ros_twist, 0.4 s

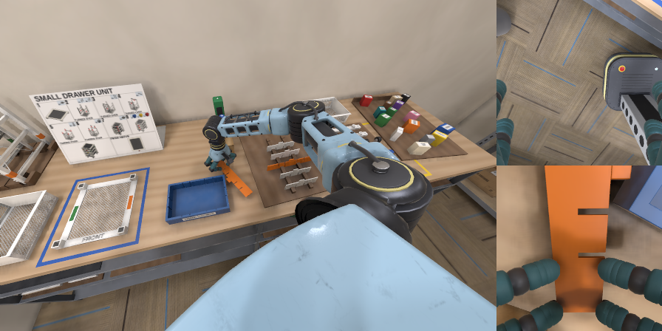R 526 -261 799, 0 0 -100, 3 100 0, 24, tips 19 -20 108, 19 20 109, -19 20 109, -19 -20 109. L 378 426 1142, 0 0 -100, 0 -100 0, 112, tips 19 66 131, 19 -66 131, -19 -66 131, -19 66 131. Base. Head -41 53. Camera 109 -49 1402, 45 -40 -80, -66 -75 0

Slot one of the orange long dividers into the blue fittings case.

right_twist: {linear: {x: 0.000, y: 0.000, z: 0.064}, angular: {x: 0.00, y: 0.00, z: 0.00}}
right_gripper: {position: 0.009}
right_thumb: {thumb_x: 0.000, thumb_y: 0.000, thumb_z: 0.000}
right_index: {index_x: 0.000, index_y: 0.000, index_z: 0.000}
right_middle: {middle_x: 0.000, middle_y: 0.000, middle_z: 0.000}
right_ring: {ring_x: 0.000, ring_y: 0.000, ring_z: 0.000}
left_twist: {linear: {x: 0.000, y: 0.000, z: 0.000}, angular: {x: 0.00, y: 0.00, z: 0.00}}
left_gripper: {position: 0.112}
left_thumb: {thumb_x: 0.000, thumb_y: 0.000, thumb_z: 0.000}
left_index: {index_x: 0.000, index_y: 0.000, index_z: 0.000}
left_middle: {middle_x: 0.000, middle_y: 0.000, middle_z: 0.000}
left_ring: {ring_x: 0.000, ring_y: 0.000, ring_z: 0.000}
cmd_vel: {linear: {x: 0.000, y: 0.000}, angular: {z: 0.000}}
head: {pan: 0.00, tilt: 0.00}
